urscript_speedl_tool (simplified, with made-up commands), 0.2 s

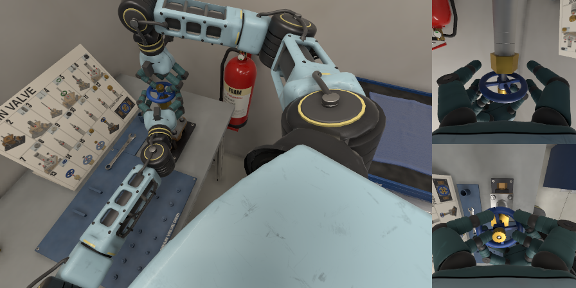R -146 417 461, 3 99 10, 94 0 -33, 25, tips 19 -21 109, 19 20 109, -19 20 109, -19 -25 110. L -161 437 438, -12 7 99, -99 0 -12, 73, tips 19 45 131, 19 -44 131, -19 -47 131, -19 47 131. Base. Head -52 58. Camera 669, 0 85 53, 100 0 0

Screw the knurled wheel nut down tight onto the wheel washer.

right: speedl(in_tool([0.014, -0.047, -0.019, 0.00, -0.07, 0.00]), a=5)
right: rq_move(197)
right: set_thumb([0.000, 0.000, 0.000])
right: set_index([0.000, 0.000, 0.000])
right: set_middle([0.000, 0.000, 0.000])
right: set_ring([0.000, 0.000, 0.000])
left: speedl(in_tool([0.001, -0.003, 0.003, 0.00, 0.00, 0.00]), a=5)
left: rq_move(88)
left: set_thumb([0.000, 0.000, 0.000])
left: set_index([0.000, 0.000, 0.000])
left: set_middle([0.000, 0.008, 0.000])
left: set_ring([0.000, 0.000, 0.000])
set_base([0.000, 0.000, 0.00])
set_head([0.00, 0.00])
